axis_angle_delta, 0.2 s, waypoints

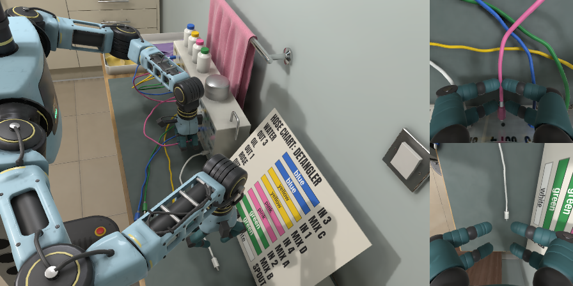R 417 -384 910, 0 0 -100, 100 0 0, 24, tips 19 -20 109, 19 20 109, -19 20 109, -19 -20 109. L 469 4 823, -1 0 -100, 6 100 0, 1, tips 19 7 110, 19 -10 110, -19 -12 108, -19 13 108. Base. Camera 224 -723 1590, 31 65 -69, 93 -34 10

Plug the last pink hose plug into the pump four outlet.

right position: 0.0 0.0 0.0; rotation: 0.18 0.41 -0.90 0.7; gripper: 2.5; thumb: 0.0 0.0 0.0; index: 0.0 0.1 -0.1; middle: 0.0 0.0 0.0; ring: 0.0 -0.1 -0.1
left position: 1.0 0.2 -0.1; rotation: 0.52 0.09 -0.85 0.6; gripper: 0.0; thumb: 0.0 -0.6 -0.5; index: 0.0 0.9 -0.6; middle: 0.0 0.7 -0.4; ring: 0.0 -0.7 -0.4
base: 0.0 0.0 0.0
